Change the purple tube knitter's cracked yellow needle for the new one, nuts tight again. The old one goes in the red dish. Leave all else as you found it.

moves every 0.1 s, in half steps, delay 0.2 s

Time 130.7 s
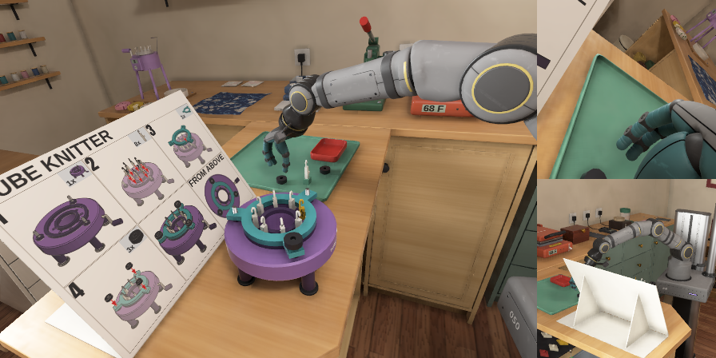C531 R496587416500600499437501577038t513514604i518565605m503564605e569528342

R504430432500484500500
R503442409500482500500
R503446399500482500500
R504448398499484498500
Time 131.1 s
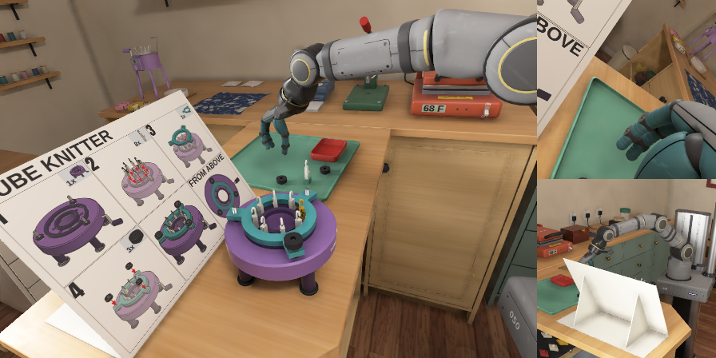C531 R497573410500600499432500573038t513514604i518565605m503564605e573521338

R506452397499484498500
R506466394499482498500
R508482390499482498500
R507492388499482498500
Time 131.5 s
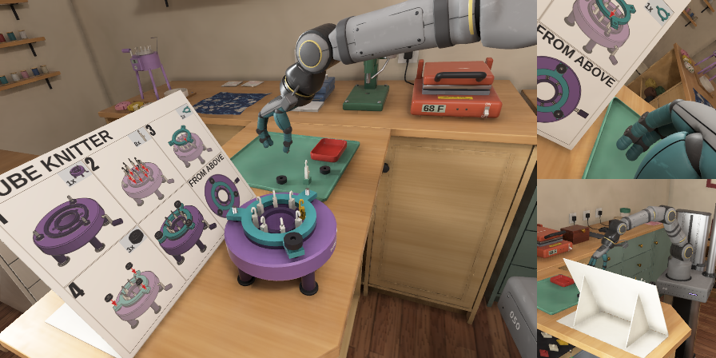C531 R497565393500600500425500567038t513514604i518565605m503564605e579511328

R507496388499482498500
R507498386500482500500
R508500387500482500500
R510502386499482498500
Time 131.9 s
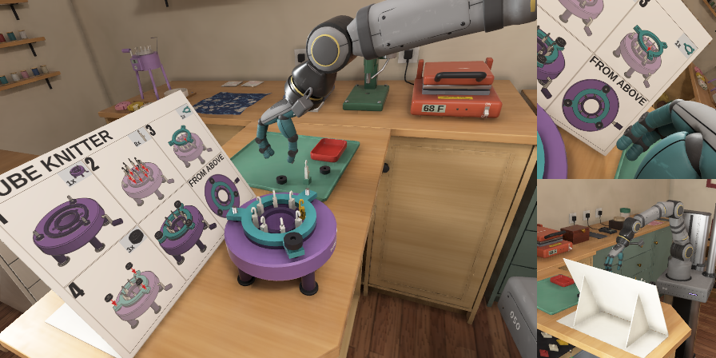C531 R498562375500600500419501559038t513514604i518565605m503564605e586505320

R507502386499482498500
R507500386499482498500
R504500388499484498500
R504510404499486498500
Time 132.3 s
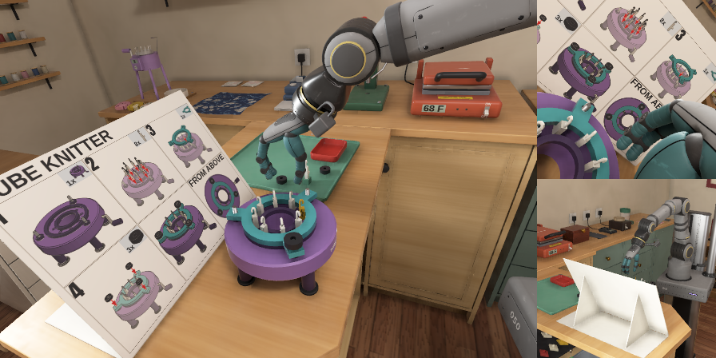C531 R499562356500600500413500550038t513514604i518565605m503564605e593501312

R502522423499488498500
R502530436500490500500
R500532446498490501500
R501524463
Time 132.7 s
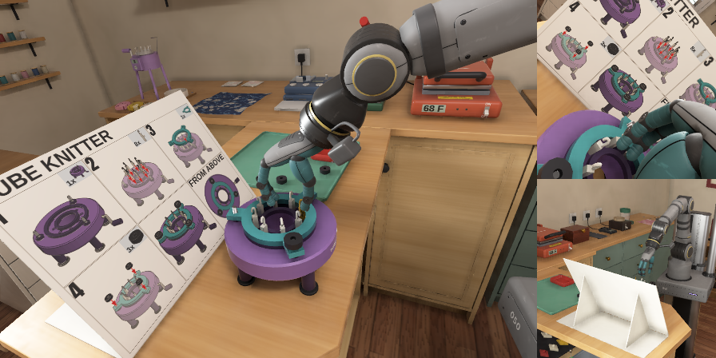C531 R500564340501600500410501543038t513514604i518565605m503564605e597500307

hold
hold
hold
hold
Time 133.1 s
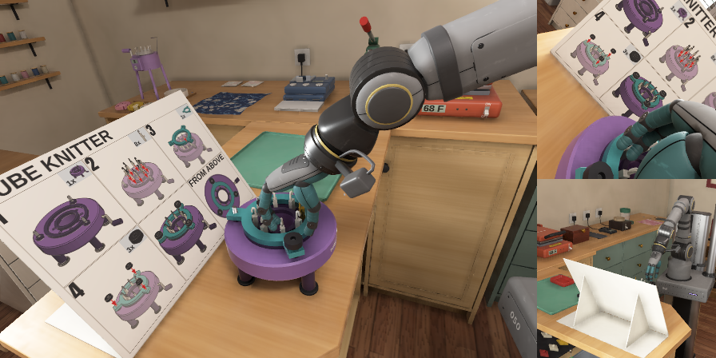C531 R500568333500600500408500539038t513514604i518565605m503564605e598500306

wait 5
R500508503
R501516502
R501524502
R500524500
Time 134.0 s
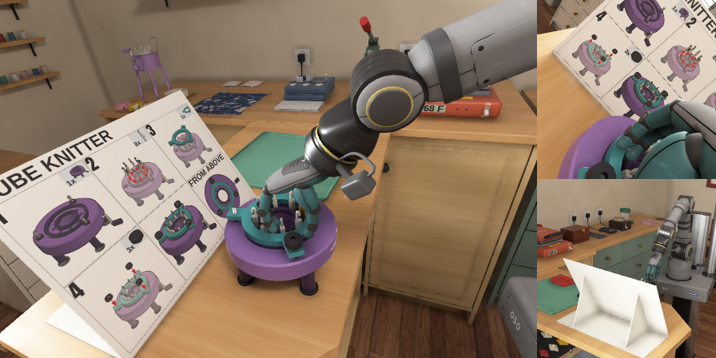C531 R500569333500600499408500539038t513514604i518565605m503564605e598500306

R498524501
R500524503
hold
hold
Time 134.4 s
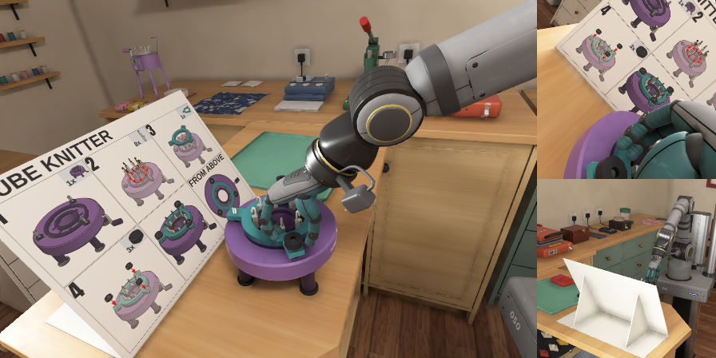C531 R500573333500600499408501539038t513514604i518565605m503564605e597500307

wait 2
Rt500503500i500498500m500497500
R500500500t500505500i500496500m500495500
Rt500505500i500496500m500495500
Rt500505500i500496500m500495500
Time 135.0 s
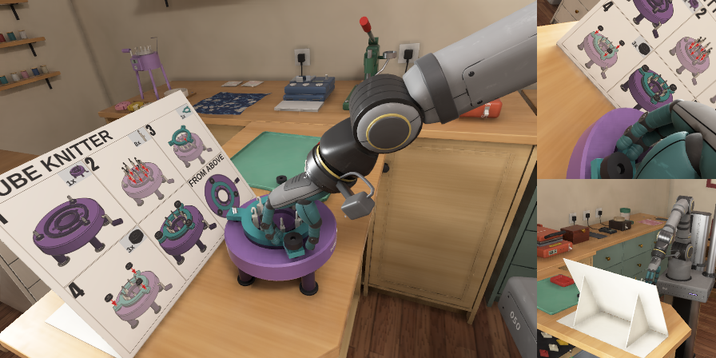C531 R500574333500600499408501539037t513514604i518564605m503564605e596500307

Rt500504500i500496500m500495500
R498500501t500504500i500496500m500495500
Rt500504500i500496500m500495500
Rt500502500i500496500m500500499
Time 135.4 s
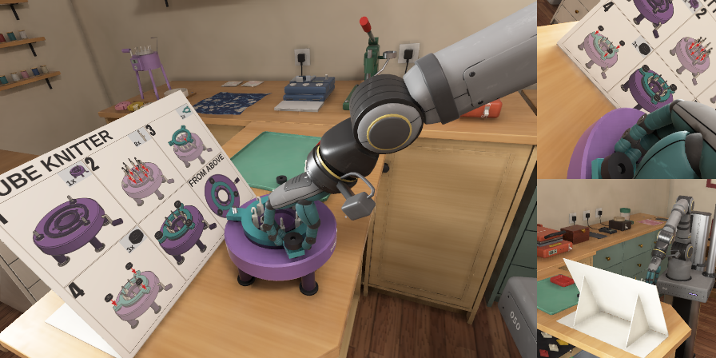C531 R500574333500600499408500539026t513520605i518559605m504558605e596500307

R498500501500498500500t500500499i500496500m500501499
R501500502500484500500t500508498i500497499m500496499
R501500502500468500500t502522493i499488496m500491498
R501500502500454500500t502525492i499487495m500490497
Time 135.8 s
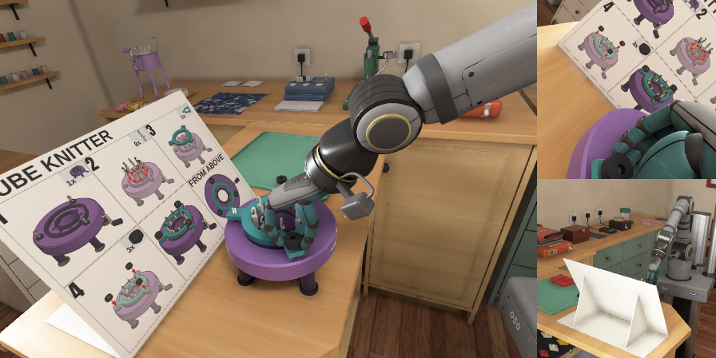C531 R500574333500600499408500538023t513521605i518556605m503557605e596500307

R500500500500448500500t502525490i499485494m500490496
R498498501500446500500t501528488i499482493m501488495
R498498501500446500500t501531486i499480492m501487495
R498500501500446500500t502533483i499478491m501486494
